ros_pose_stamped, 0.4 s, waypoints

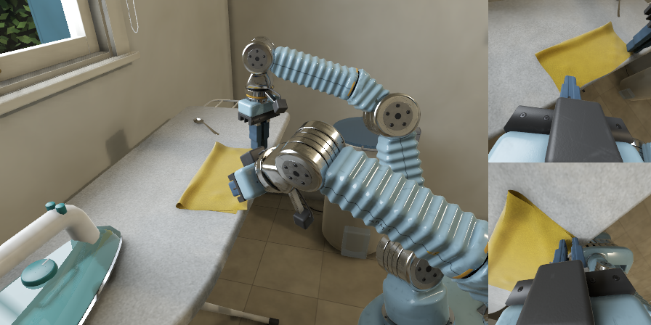R 276 -534 902, 1 -3 -100, -98 -19 0, 12. L 435 -347 931, 12 -78 -62, -99 -15 0, 0. Camera 663 128 1279, -40 -78 -49, -88 48 -4
right_pose: {position: {x: 0.2758, y: -0.5343, z: 0.9021}, orientation: {x: 0.771, y: -0.637, z: 0.014, w: 0.010}}
right_gripper: {position: 0.0122}
left_pose: {position: {x: 0.4352, y: -0.3467, z: 0.9315}, orientation: {x: 0.681, y: -0.588, z: 0.331, w: 0.285}}
left_gripper: {position: 0.0000}

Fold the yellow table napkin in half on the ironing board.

right_pose: {position: {x: 0.2881, y: -0.5373, z: 0.9279}, orientation: {x: 0.771, y: -0.637, z: 0.014, w: 0.011}}
left_pose: {position: {x: 0.4352, y: -0.3465, z: 0.9318}, orientation: {x: 0.681, y: -0.588, z: 0.331, w: 0.285}}
